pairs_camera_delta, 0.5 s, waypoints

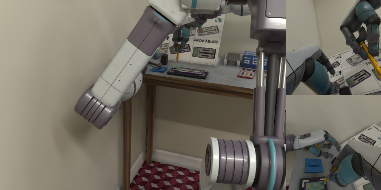R 175 -227 1463, -14 91 38, -63 -38 68, 0, tips 22 49 153, 25 66 154, 9 56 79. L 85 -232 1550, 43 5 90, 1 100 -6, 12, tips 22 -35 154, 23 -82 155, 9 -54 92. Base. Camera 1254, 3 -93 -37

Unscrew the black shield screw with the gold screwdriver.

R: position x=-1 y=+4 z=+2 rotation rx=-0.1 ry=-3.8 rz=-1.1 thumb thumb_x=+4 thumb_y=+16 thumb_z=-6 index index_x=+2 index_y=-16 index_z=-6 middle middle_x=+0 middle_y=+0 middle_z=+1 | L: position x=+0 y=+0 z=+1 grip=+1 thumb thumb_x=+0 thumb_y=+0 thumb_z=+0 index index_x=+0 index_y=+0 index_z=+0 middle middle_x=+0 middle_y=+0 middle_z=+0 | base forward=+0 left=+0 turn_left=+0.0
